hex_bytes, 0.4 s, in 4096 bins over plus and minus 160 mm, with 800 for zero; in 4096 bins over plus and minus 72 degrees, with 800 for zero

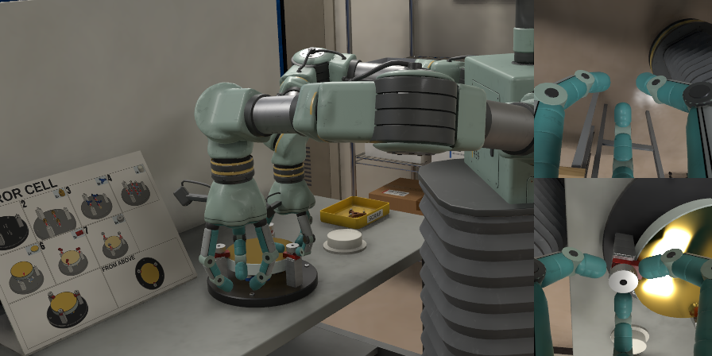R 18 557 1426, 0 100 0, -49 0 87, 34, tips 0 -25 132, 21 12 132, -21 13 132. L -64 437 1029, 0 100 0, -2 0 100, 29, tips 0 23 146, 20 -11 147, -19 -11 147. Base. Camera 647, -2 27 96, 100 6 0

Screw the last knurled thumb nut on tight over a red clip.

8028068077FF8042B7C31800800800800800800800800800800800800800800800CA9800800800800800800800800800800800800
